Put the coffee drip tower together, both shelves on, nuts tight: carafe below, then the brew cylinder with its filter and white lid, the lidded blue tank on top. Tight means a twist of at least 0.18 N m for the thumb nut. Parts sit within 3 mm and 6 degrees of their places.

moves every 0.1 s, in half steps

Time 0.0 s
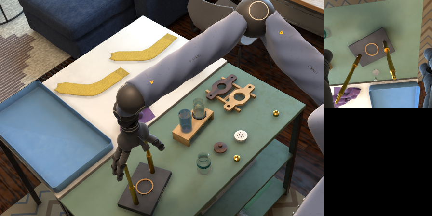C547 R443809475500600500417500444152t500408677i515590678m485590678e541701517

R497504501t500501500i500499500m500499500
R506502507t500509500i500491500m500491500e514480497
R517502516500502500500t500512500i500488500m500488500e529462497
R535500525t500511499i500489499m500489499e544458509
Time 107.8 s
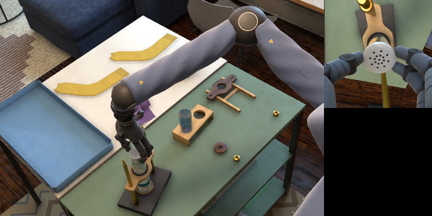C547 R436829498500600500580500440049t500464676i515536678m485536678e537712521

R497508501
R497508501
R497508501
R497508503
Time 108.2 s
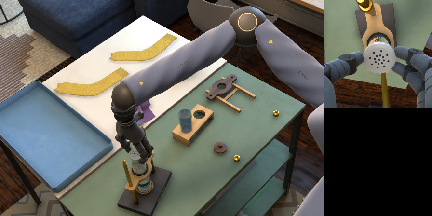C547 R436830498500600500580500440049t500464676i515536678m485536678e537712521

R497506503
hold
R497506501
R497508501
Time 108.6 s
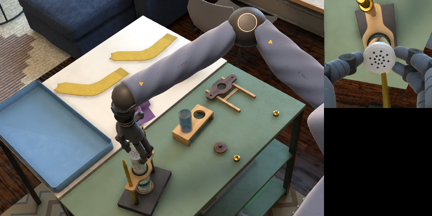C547 R436831499500600500580500440049t500464676i515536678m485536678e537713521

R497508501
hold
R497506503
hold
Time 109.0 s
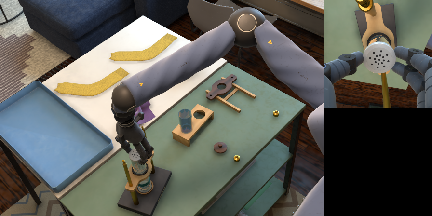C547 R436831499500600500580500440049t500464676i515536678m485536678e537713521

R497508501
R497508501
R497504501
hold
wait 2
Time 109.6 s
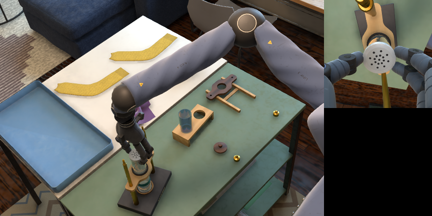C547 R436832499500600500580500440051t500463676i515537677m485536678e537713521

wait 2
Rt500511498m500491498
Rt500505499i500496499m500495499
Rt500499500i500501500m500501500
Rt500499500i500502500m500502500
Rt500498500i500503500m500503500
Rt500497500i500504500m500504500
Rt500492500i500507500m500507500
Ri500505500
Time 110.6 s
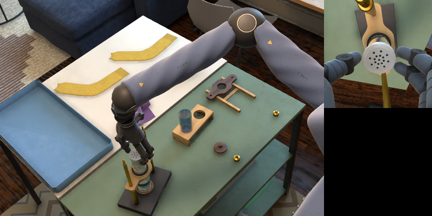C547 R436832499500600500580500440062t500458676i515542678m485542678e537713521

Rm500504500
hold
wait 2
R497488501t500495500i500506500m500505500
R498468499t500486500i500514500m500513500
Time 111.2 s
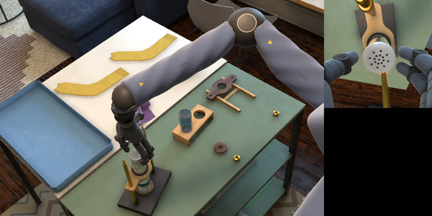C547 R436831499500600500580500440069t500454676i515545677m485545678e537713521

R500446500t500483500i500517500m500516500
R500430500
R499416504t500494500i500506500
R500410506
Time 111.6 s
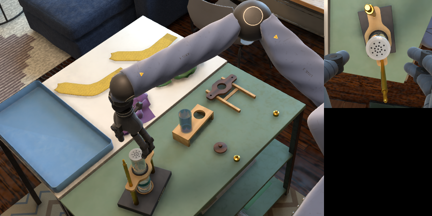C547 R436815499500600500580500440100t500438676i515561678m485560678e540704519

R510414519
R523426535e548442498
R538460561500502500500e559456519
R551496578e564476539
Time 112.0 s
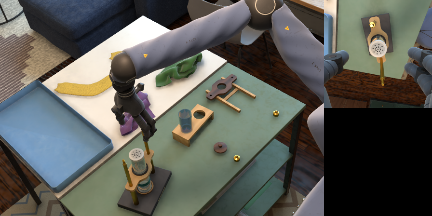C547 R441799506499600501580501439101t500437676i515561678m485561678e549695519

R553520584498502499500e564494549
R549526582498504499500e561498548
R545528581
R544524578501502498500
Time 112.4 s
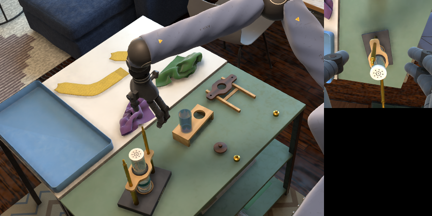C547 R453804523499600500579500438101t500437676i515561678m485561678e560696529

R549524578501504498500
R551522578
R552524579500502500500
R552528579500502500500e562498533
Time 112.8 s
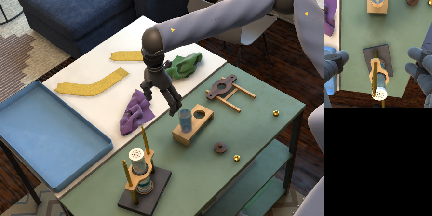C547 R465808540499600500577500436101t500437676i515561678m485561678e571699538

R552528581e560496528
R551526583501504498500
R551526583
R548526584
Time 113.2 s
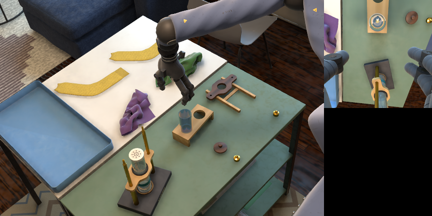C547 R477813558500600499576500435101t500437676i515561678m485561678e581701545

R548526584502502501500
R549526582502504501500
R551528578e555500520
R551530578501504498500
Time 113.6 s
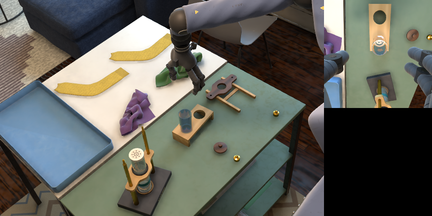C547 R488818576499600500575500434101t500437676i515561678m485561678e590705550

R551528578
R552526581
R552526581500502500500
R552526581500504500500e553520523
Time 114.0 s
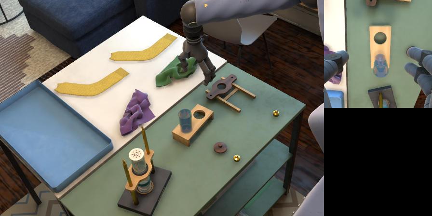C547 R500823593499600499574500432101t500437676i515561678m485561678e597709555

R552526581e554528526
R552526581503504499500e551522523
R551526578
R549530578
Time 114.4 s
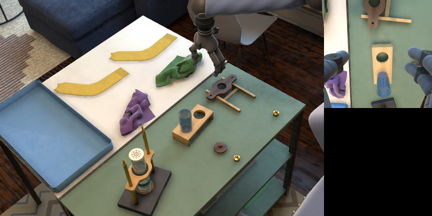C547 R512828610499600500572500431101t500437676i515561678m485561678e603716559

R549540578501502498500
R544548578500504500500e535536520
R541560575e537550526
R539572565503502499500e532550523
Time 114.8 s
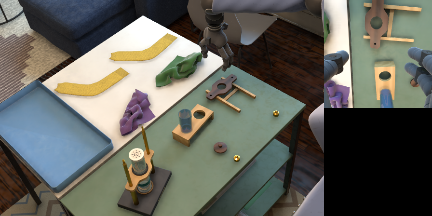C547 R523838626499600499571500429101t500437676i515561678m485561678e605726564

R529582551503502499500e525544519
R521586539e529552520
R511580522e533554520
R503572508502502501500
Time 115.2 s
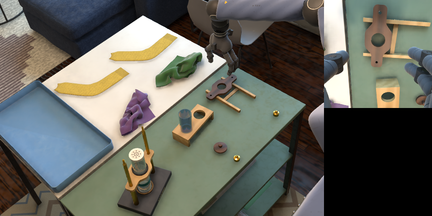C547 R528855635500600499570500429101t500437676i515561678m485561678e606739568

R498554499
R496538499
R496520500
hold
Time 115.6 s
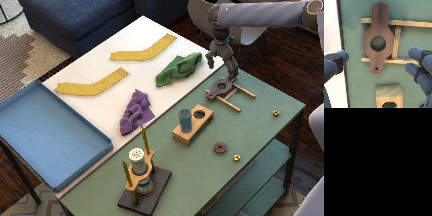C547 R528863635499600500570500428101t500437676i515561678m485561678e607744569

R497504501
hold
R497506501
R496514500
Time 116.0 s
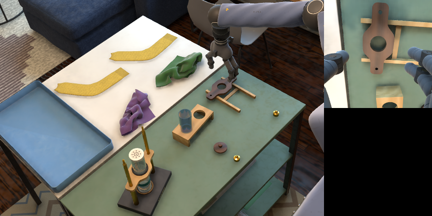C547 R528863634499600500570501428101t500437676i515561678m485561678e607745569

R496524500
R497536501501500498500
R497544501
R497550503e516530509
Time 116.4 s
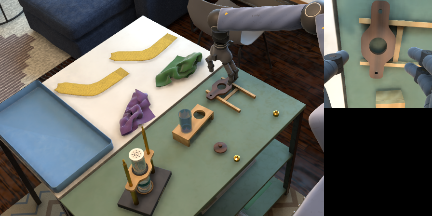C547 R528870634500600500570500428101t500437676i515561678m485561678e606748569

R499556504e520540510
R499560504e520534508
R497560501e515526506
R496552499e517520505
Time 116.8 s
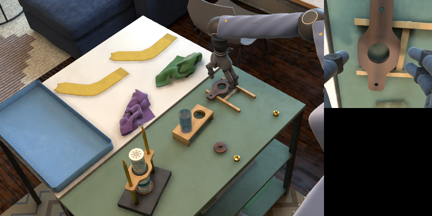C547 R528882635500600500570500428101t500437676i515561678m485561678e604758571

R496542499e516514504
R498534499500500500500e520510504
R497526501
hold
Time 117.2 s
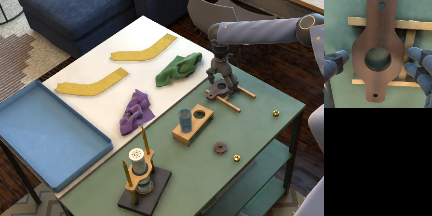C547 R528889634500600500570500428101t500437676i515561678m485561678e604763571

R497504503
hold
hold
Rt500507500i500495500m500495500
Rt500515500i500487500m500487500
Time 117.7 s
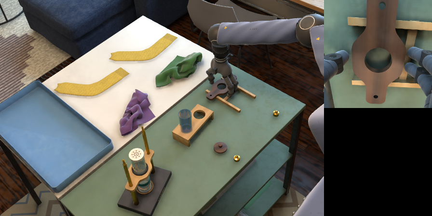C547 R528889634500600500570500428100t500438677i515561678m485561678e604763571

Rt500513500
Rt500496500i500488500m500488500
Rt500497500i500499500m500499500
Rt500508499i500494500m500495500
